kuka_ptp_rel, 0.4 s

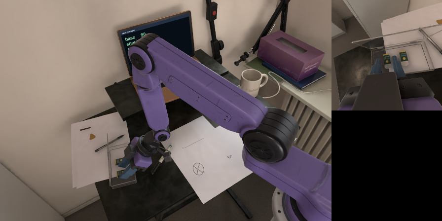R joints -17 -7 68 118 -46 -47 -6, 424 298 28, 19 66 -73, 96 -27 0, 33. Camera -29 309 737, 63 -27 -73, -48 -87 -9

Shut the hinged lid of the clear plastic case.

PTP_REL {A1 0.58, A2 -1.86, A3 -14.43, A4 3.39, A5 -10.30, A6 15.59, A7 14.67}
